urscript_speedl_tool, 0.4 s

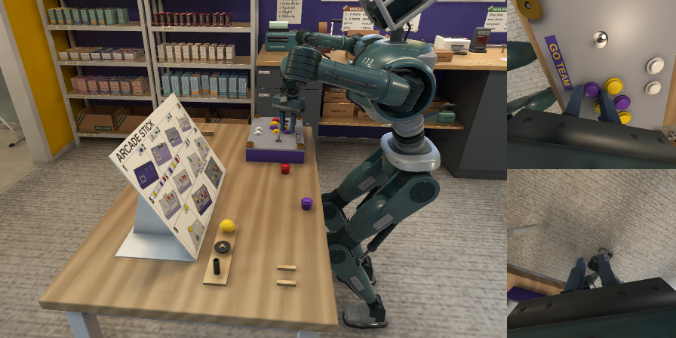R 224 450 1627, 0 100 0, 85 0 53, 25. L 126 500 1202, 0 100 0, -86 0 51, 29. Base. Camera 572, 0 49 87, 100 0 0

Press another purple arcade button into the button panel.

speedl(in_tool([0.000, 0.000, 0.000, 0.00, 0.00, 0.00]), a=5) # right
rq_move(198) # right
speedl(in_tool([0.002, 0.000, -0.014, 0.01, -0.01, 0.00]), a=5) # left
rq_move(187) # left
set_base([0.000, 0.000, 0.000])
